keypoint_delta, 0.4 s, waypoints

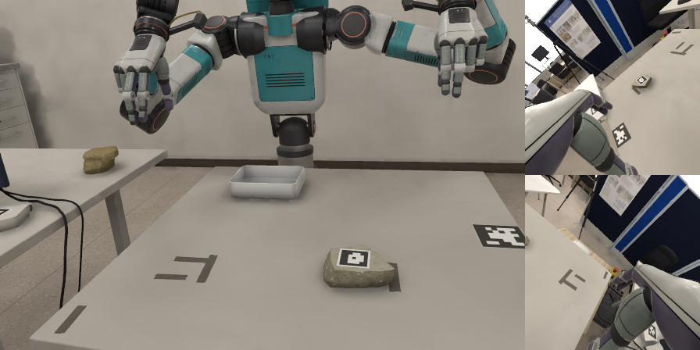R -210 136 756, 0 100 0, -26 0 -97, 93, tips 15 -10 122, 23 103 119, 6 105 123, -9 32 79, -18 33 71. L 331 132 774, -1 100 0, 26 0 97, 93, tips 15 10 122, 23 -103 119, 6 -105 123, -9 -32 79, -18 -33 71. Camera 1066, -3 34 94, 100 7 0

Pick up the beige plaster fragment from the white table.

R500499500t500500500i500500500m500500500r500500499l500500500 L451557388420492506447486501t500500500i499500500m500500500r500500499l500500501
